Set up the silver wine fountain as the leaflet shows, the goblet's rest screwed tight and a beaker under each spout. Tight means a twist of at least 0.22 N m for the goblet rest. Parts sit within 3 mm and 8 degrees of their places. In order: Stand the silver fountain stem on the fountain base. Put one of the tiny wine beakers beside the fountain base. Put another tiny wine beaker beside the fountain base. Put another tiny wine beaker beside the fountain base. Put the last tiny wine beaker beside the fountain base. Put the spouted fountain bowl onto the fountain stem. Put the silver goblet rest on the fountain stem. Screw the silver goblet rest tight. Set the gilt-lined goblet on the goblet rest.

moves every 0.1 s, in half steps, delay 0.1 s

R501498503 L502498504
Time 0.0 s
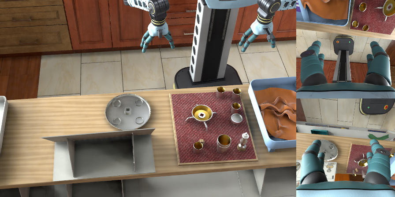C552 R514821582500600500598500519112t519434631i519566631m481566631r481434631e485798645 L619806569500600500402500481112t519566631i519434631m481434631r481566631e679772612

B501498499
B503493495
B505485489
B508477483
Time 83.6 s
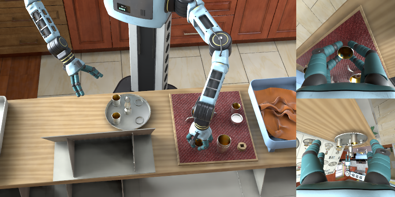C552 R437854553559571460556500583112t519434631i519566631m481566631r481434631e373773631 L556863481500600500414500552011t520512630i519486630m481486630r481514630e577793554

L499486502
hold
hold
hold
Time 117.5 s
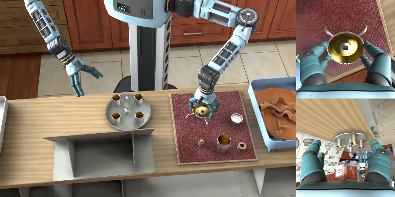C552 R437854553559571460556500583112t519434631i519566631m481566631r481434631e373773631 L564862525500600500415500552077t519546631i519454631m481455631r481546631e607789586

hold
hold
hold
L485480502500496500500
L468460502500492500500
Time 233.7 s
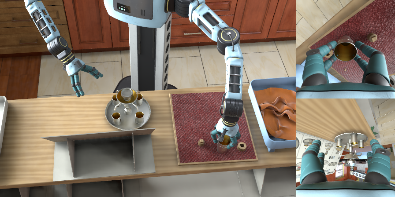C552 R437854553559571460556500583112t519434631i519566631m481566631r481434631e373773631 L583861483500600500412500548041t519529631i519472632m481472631r481526631e585792559

Lt500491498i500513496m500513497r500488497
Lt500493499i500512497m500511497
hold
hold
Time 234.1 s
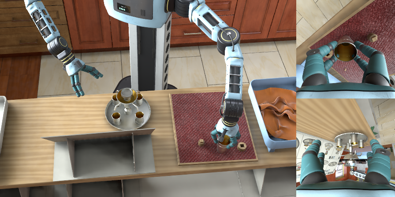C552 R437854553559571460556500583112t519434631i519566631m481566631r481434631e373773631 L583861483500600500412500548037t519526630i519474631m481475631r481525631e585792559

hold
hold
L500486504
L500476504
L499468502
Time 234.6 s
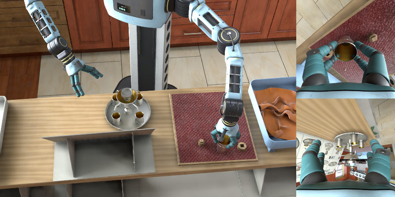C552 R437854553559571460556500583112t519434631i519566631m481566631r481434631e373773631 L583860483500600500412500548037t519526631i519474631m481475631r481525631e585792559

L499466502
L499466502i500512497m500511497r500488497
L498466503t499492498i500514496m500513496r500486496
L498466503t499491498i500516496m500514496r500484496
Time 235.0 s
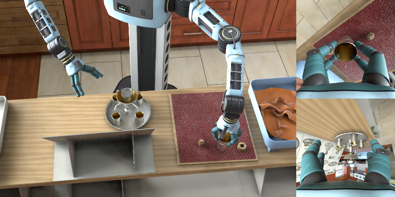C552 R437854553559571460556500583112t519434631i519566631m481566631r481434631e373773631 L583855483500600500412500548036t519526631i519474631m481475631r481525631e586790560

L498468503t499490497i500517495m500515495r500484495
L500478504
L501486503m500515496
hold
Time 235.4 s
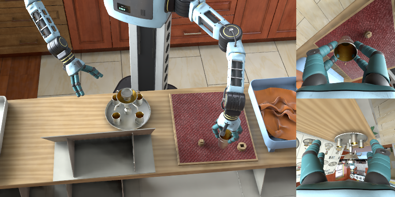C552 R437854553559571460556500583112t519434631i519566631m481566631r481434631e373773631 L583851483500600500412500548036t519526630i519474631m481475631r481525631e587788560

hold
hold
L480486514
L462476521
L447468529
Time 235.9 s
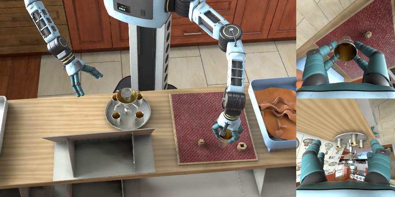C552 R437854553559571460556500583112t519434631i519566631m481566631r481434631e373773631 L583850483500600500412500548036t519526630i519474631m481475631r481525631e587788560

L444464531
L442464530
L441466532
L441468532
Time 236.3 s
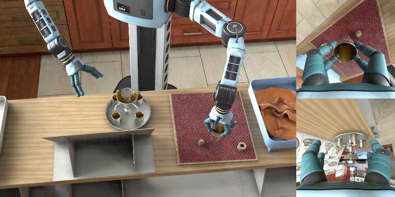C552 R437854553559571460556500583112t519434631i519566631m481566631r481434631e373773631 L575846487500600499412500548036t519526630i519474631m481475631r481525631e591786563

L438468533
L431464538
L421460541
L413458543e493482496
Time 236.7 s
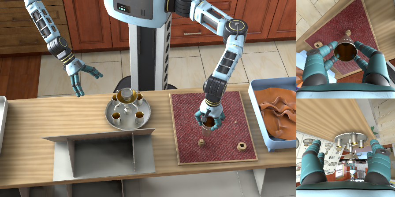C552 R437854553559571460556500583112t519434631i519566631m481566631r481434631e373773631 L564840493500600499412500548036t519526630i519474631m481475631r481525631e592785565

L411460547
L410460549
L409462550
L409460550
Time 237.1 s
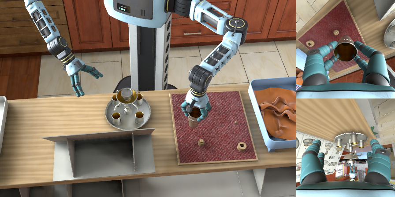C552 R437854553559571460556500583112t519434631i519566631m481566631r481434631e373773631 L551834499500600499412501548036t519526630i519474631m481475631r481525631e591783564

L409462550
L410466549
L410470544
L411472542
